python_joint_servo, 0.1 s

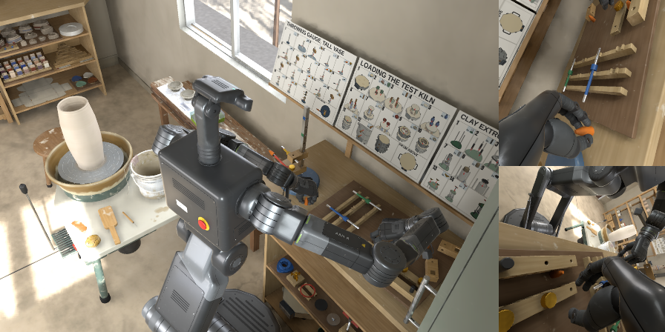R joints 54 66 -63 69 120 -90 -137, 412 -420 84, 27 21 -94, -60 80 1, 36, tips 15 22 125, 24 73 126, 6 72 126, -10 40 66, -22 39 60. L joints 56 12 -87 109 16 -80 46, 389 -89 71, 25 15 -96, -71 70 -8, 9, tips 16 -34 125, 24 -59 126, 6 -58 126, -10 -42 59, -21 -40 54. Torso joints 380. Base. Camera -613 -739 1315, 54 51 -67, 69 -72 0
right.servo_j([0.945, 1.158, -1.095, 1.206, 2.092, -1.572, -2.387])
right.gripper.move(0.036)
right.move_thumb(0.015, 0.022, 0.125)
right.move_index(0.024, 0.073, 0.126)
right.move_middle(0.006, 0.072, 0.126)
right.move_ring(-0.010, 0.040, 0.066)
right.move_little(-0.022, 0.039, 0.060)
left.servo_j([0.974, 0.207, -1.512, 1.902, 0.274, -1.394, 0.798])
left.gripper.move(0.009)
left.move_thumb(0.016, -0.034, 0.125)
left.move_index(0.024, -0.059, 0.126)
left.move_middle(0.006, -0.058, 0.126)
left.move_ring(-0.010, -0.042, 0.059)
left.move_little(-0.021, -0.040, 0.054)
torso.move(0.380)
base.move(0.000, 0.000, 0.000)

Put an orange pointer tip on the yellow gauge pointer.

right.servo_j([0.965, 1.153, -1.147, 1.113, 2.104, -1.609, -2.527])
right.move_little(-0.021, 0.039, 0.059)
left.servo_j([0.903, 0.355, -1.455, 2.026, 0.250, -1.321, 0.887])
left.gripper.move(0.000)
left.move_thumb(0.015, -0.041, 0.123)
left.move_index(0.023, -0.056, 0.125)
left.move_middle(0.007, -0.053, 0.124)
left.move_ring(-0.011, -0.042, 0.059)
